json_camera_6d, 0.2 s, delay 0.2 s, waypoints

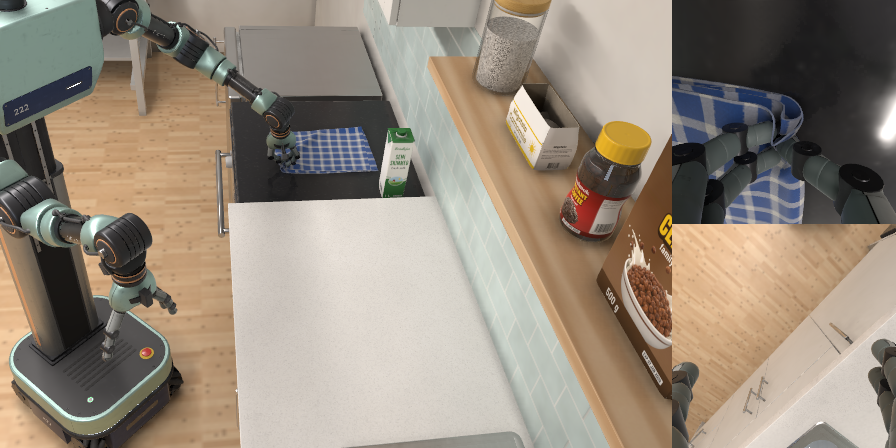R -372 197 1257, -9 73 68, 59 -51 63, 126, tips 0 -75 146, 12 74 147, -12 74 147. L -170 -200 2136, -2 52 86, -99 12 -9, 0, tips 0 3 145, 12 -14 143, -12 -9 147. Camera 2194, 9 -73 -68
{"right": {"position": [-0.372, 0.197, 1.257], "rotation": [-0.802, -0.458, 0.383, 0.590, -0.511, 0.626], "gripper": 0.126, "thumb": [0.000, -0.075, 0.146], "index": [0.012, 0.074, 0.147], "middle": [-0.012, 0.074, 0.147]}, "left": {"position": [-0.170, -0.200, 2.136], "rotation": [0.148, 0.847, -0.510, -0.989, 0.116, -0.094], "gripper": 0.000, "thumb": [0.000, 0.003, 0.145], "index": [0.012, -0.014, 0.143], "middle": [-0.012, -0.009, 0.147]}}

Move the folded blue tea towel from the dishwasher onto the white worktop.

{"right": {"position": [-0.371, 0.197, 1.257], "rotation": [-0.803, -0.457, 0.383, 0.590, -0.512, 0.625], "gripper": 0.126, "thumb": [0.000, -0.075, 0.146], "index": [0.012, 0.074, 0.147], "middle": [-0.012, 0.074, 0.147]}, "left": {"position": [-0.170, -0.202, 2.134], "rotation": [0.145, 0.848, -0.510, -0.989, 0.107, -0.102], "gripper": 0.000, "thumb": [0.000, -0.026, 0.124], "index": [0.012, 0.000, 0.137], "middle": [-0.012, 0.018, 0.132]}}
